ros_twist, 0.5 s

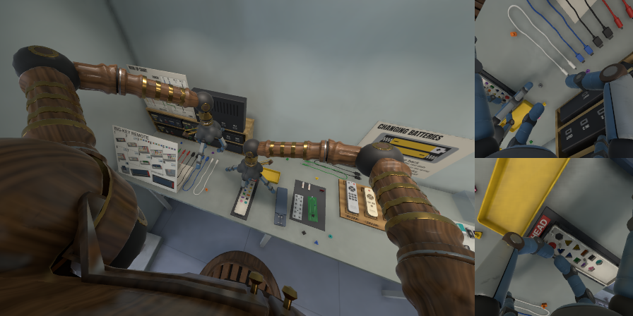R 556 124 48, 0 0 -100, -99 17 0, 8, tips 0 -13 163, 146 0 157, 0 14 163, -144 0 160. L 603 358 189, -1 0 -100, 1 100 0, 60, tips 0 40 171, 146 0 158, 0 -40 171, -147 0 157. Base. Head 20 52. Camera 108 30 840, 58 21 -79, 34 -94 0

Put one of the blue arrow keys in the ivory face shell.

right_twist: {linear: {x: -0.067, y: -0.139, z: 0.019}, angular: {x: 0.00, y: -0.01, z: 0.13}}
right_gripper: {position: 0.018}
right_thumb: {thumb_x: 0.000, thumb_y: -0.010, thumb_z: 0.000}
right_index: {index_x: 0.000, index_y: 0.000, index_z: 0.000}
right_middle: {middle_x: 0.000, middle_y: 0.007, middle_z: 0.000}
right_ring: {ring_x: 0.000, ring_y: 0.000, ring_z: 0.000}
left_twist: {linear: {x: 0.000, y: 0.000, z: 0.000}, angular: {x: 0.00, y: 0.00, z: 0.00}}
left_gripper: {position: 0.060}
left_thumb: {thumb_x: 0.000, thumb_y: 0.000, thumb_z: 0.000}
left_index: {index_x: 0.000, index_y: 0.000, index_z: 0.000}
left_middle: {middle_x: 0.000, middle_y: 0.000, middle_z: 0.000}
left_ring: {ring_x: 0.000, ring_y: 0.000, ring_z: 0.000}
cmd_vel: {linear: {x: 0.000, y: 0.000}, angular: {z: 0.000}}
head: {pan: 0.00, tilt: 0.00}
